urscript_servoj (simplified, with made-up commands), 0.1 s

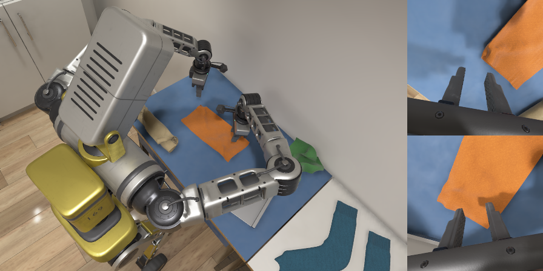R joints 99 33 -109 90 -80 74 -77, 482 -138 881, -1 5 -100, 75 67 3, 33. L joints 106 16 -126 70 -60 65 -18, 542 100 885, 1 -6 -100, -88 -48 2, 31. Torso joints 369. Base. Camera -84 -361 1789, 45 28 -85, 67 -73 11
right: servoj([1.7231, 0.5728, -1.8972, 1.5717, -1.3974, 1.2933, -1.3485])
right: rq_move(178)
left: servoj([1.8544, 0.2712, -2.1936, 1.2185, -1.0543, 1.1390, -0.3224])
left: rq_move(183)
set_torso([0.369])
set_base([0.000, 0.000, 0.0000])

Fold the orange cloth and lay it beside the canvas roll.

right: servoj([1.7321, 0.5723, -1.8903, 1.6426, -1.4166, 1.3014, -1.4223])
left: servoj([1.8832, 0.2777, -2.2167, 1.2547, -1.0553, 1.1331, -0.1830])
set_base([0.000, 0.000, -0.0001])
